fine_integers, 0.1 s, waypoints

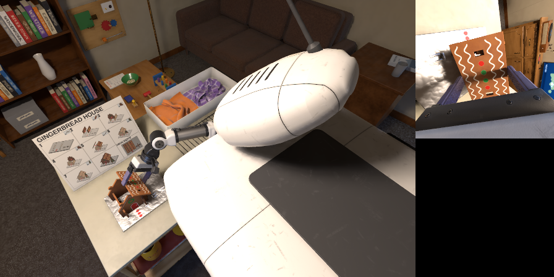R 609 242 922, -4 71 -71, -6 70 71, 96. Base. Camera -4 247 1816, 53 -34 -77, -58 -81 -4
60912,24208,92203,1168,-28874,-11976,9565,0,0,0

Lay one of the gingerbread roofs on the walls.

60987,24502,91948,1166,-28866,-11985,9315,21,1,0
